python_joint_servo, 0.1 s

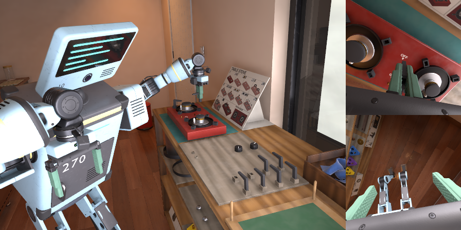R joints 137 45 -77 125 -62 103 -95, 352 -175 1109, 0 0 -100, 0 -100 0, 110. L joints -57 63 111 81 82 -115 29, 135 758 1057, 0 1 -100, 93 -38 0, 8. Torso joints 408. Base. Camera 929 -491 1479, -59 74 -33, 79 60 -8
right.servo_j([2.386, 0.790, -1.347, 2.189, -1.081, 1.797, -1.658])
right.gripper.move(0.110)
left.servo_j([-0.987, 1.093, 1.930, 1.421, 1.433, -2.015, 0.514])
left.gripper.move(0.008)
torso.move(0.408)
base.move(0.000, 0.000, 0.000)

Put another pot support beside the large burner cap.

right.servo_j([2.389, 0.790, -1.345, 2.188, -1.079, 1.799, -1.657])
left.servo_j([-1.010, 1.094, 1.972, 1.254, 1.359, -2.009, 0.472])
left.gripper.move(0.000)
